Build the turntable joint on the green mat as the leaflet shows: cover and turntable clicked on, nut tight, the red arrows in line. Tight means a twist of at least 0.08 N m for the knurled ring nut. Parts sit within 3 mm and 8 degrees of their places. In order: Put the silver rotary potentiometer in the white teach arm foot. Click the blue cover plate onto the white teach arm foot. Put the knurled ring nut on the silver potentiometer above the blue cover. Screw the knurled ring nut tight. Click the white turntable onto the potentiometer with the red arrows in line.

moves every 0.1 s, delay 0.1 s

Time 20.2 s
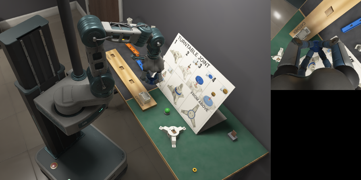C549 R520756488500600501581500558028t500478656i523500656m500525656r477500657e456664468

R521500448500509499500
R521500447500509499500
R520500447499508500500
R519499448499508500500
R518499448500509499500
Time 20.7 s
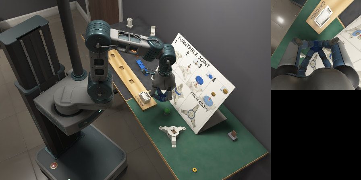C549 R530756464500600500589500546028t500478656i523500656m500525656r477500657e464665460

R518500447500508499500
R518503446499507500500
R517510450499507500500
R515516458500506499500
R509518474500504499500
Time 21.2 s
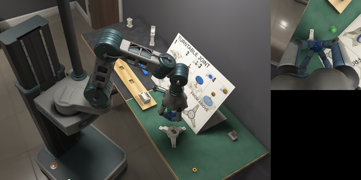C549 R540757436499600500594501534028t500478656i523500656m500525657r477500657e475667449

R504517490499502499500
R501510499
hold
hold
hold
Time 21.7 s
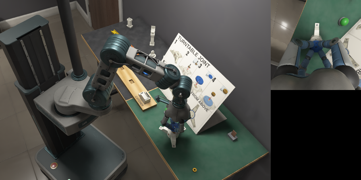C549 R543764427500600500596500528028t500478656i523500656m500525657r477500657e480669445

hold
hold
R500501500500501500500
R499502501
R498504501
